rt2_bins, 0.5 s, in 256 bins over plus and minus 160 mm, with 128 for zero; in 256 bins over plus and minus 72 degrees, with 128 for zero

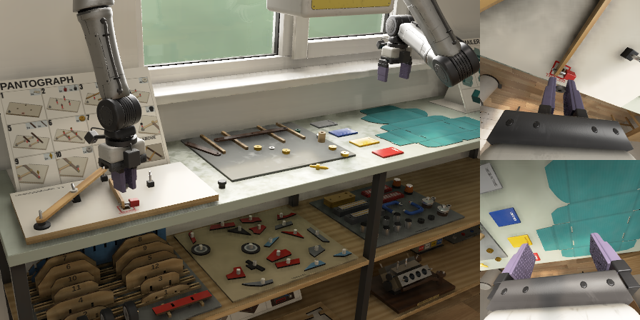R 165 -447 189, 0 0 -100, 0 -100 0, 94. L -47 604 84, 0 0 -100, 27 -96 0, 17. Base. Camera -1130 929 600, 80 -47 -38, -50 -87 2

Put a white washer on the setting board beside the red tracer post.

0 128 128 128 128 128 128 0 128 93 124 128 128 121 254 128 128 128
